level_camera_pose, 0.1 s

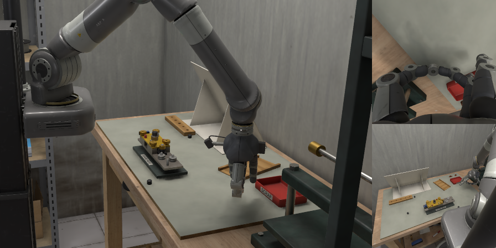R 167 626 1284, 1 100 0, 22 -1 97, 20, tips 0 -25 157, 30 106 171, 0 19 160, -30 98 175. Base. Camera 707, 1 32 95, 100 -3 0
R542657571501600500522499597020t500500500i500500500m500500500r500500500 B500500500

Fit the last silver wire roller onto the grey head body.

R538654575500600500532499595006t500504498m500492497r500499500
